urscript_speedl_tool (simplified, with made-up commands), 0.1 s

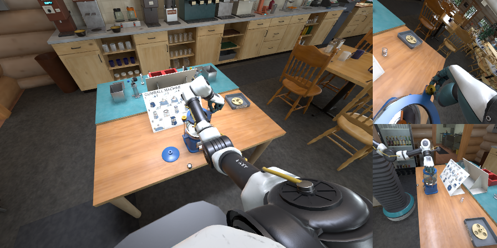R 154 553 607, 0 100 1, 93 0 38, 2, tips 4 42 121, 25 62 126, 6 55 123, -11 43 56, -22 42 51. Base. Head -25 48. Camera 839, 0 74 67, 100 0 0

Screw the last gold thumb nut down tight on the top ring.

speedl(in_tool([0.000, 0.000, 0.000, 0.00, 0.00, 0.00]), a=5)
rq_move(243)
set_thumb([0.000, -0.033, 0.001])
set_index([0.004, 0.027, -0.001])
set_middle([0.000, 0.024, -0.001])
set_ring([0.001, -0.001, 0.012])
set_little([0.000, 0.000, 0.000])
set_base([0.000, 0.000, 0.00])
set_head([0.00, 0.00])
